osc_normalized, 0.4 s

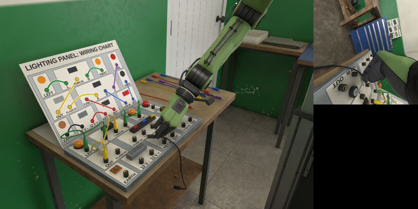R 281 -386 876, 31 -47 -83, 83 56 0, 0, tips 14 42 125, 17 52 126, 7 45 66, -10 41 59. Camera 699 116 1332, -56 -69 -47, -78 63 1

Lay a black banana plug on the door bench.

[0.053, -0.041, -0.082, -0.064, -0.048, 0.043, 1.00, 0.000, 0.000, 0.000, 0.000, 0.000, 0.000, 0.000, 0.000, 0.000, 0.000, 0.000, 0.000]
